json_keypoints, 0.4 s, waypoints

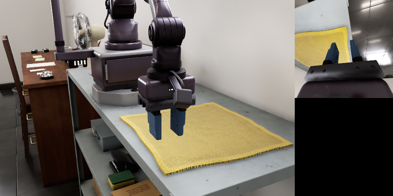R 493 -93 929, 0 0 -100, -6 -100 0, 34. Camera 925 -323 1153, -87 38 -31, 41 91 -2
{"arm": {"points": [493.9, -93.1, 1048.5, 494.9, -66.1, 928.5, 491.8, -120.2, 928.6]}}

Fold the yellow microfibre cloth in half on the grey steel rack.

{"arm": {"points": [499.2, -97.2, 976.6, 501.3, -70.6, 856.5, 497.3, -124.6, 856.7]}}
